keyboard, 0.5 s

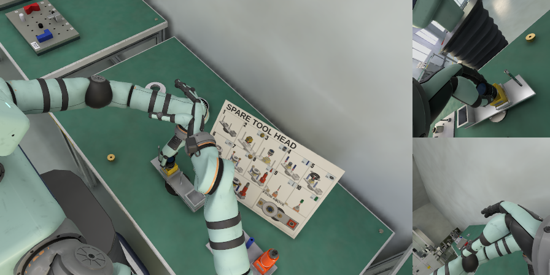R -32 562 467, -86 2 51, 50 -9 86, 81, tips 13 -10 103, 18 89 104, 3 90 105. L -28 969 545, 0 100 -1, 63 1 78, 28, tips 13 -19 104, 20 -59 106, 6 -59 106. Base. Camera 1080, 8 83 55, 100 -10 0

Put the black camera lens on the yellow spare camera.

L> d2 r1 e58 x15
